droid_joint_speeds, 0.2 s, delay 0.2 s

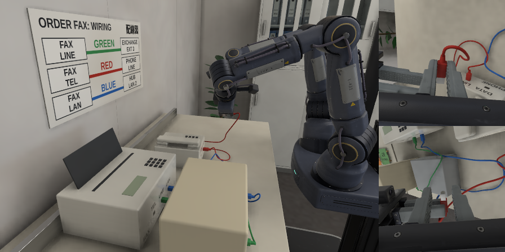R joints -55 38 -43 84 53 62 3, 488 102 247, 9 70 -71, -9 -70 -71, 28. L joints -30 24 -45 90 40 86 159, 450 138 230, -8 -71 -70, -2 71 -71, 13. Torso joints 417. Base. Camera 373 1021 492, 24 -91 -34, -97 -26 2

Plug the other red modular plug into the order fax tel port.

[0.00, 0.00, 0.00, 0.00, 0.00, 0.00, 0.00, 0.75, 0.01, -0.02, -0.03, -0.03, -0.07, -0.02, -0.01, 1.00, 0.000, 0.000, 0.000, 0.00]
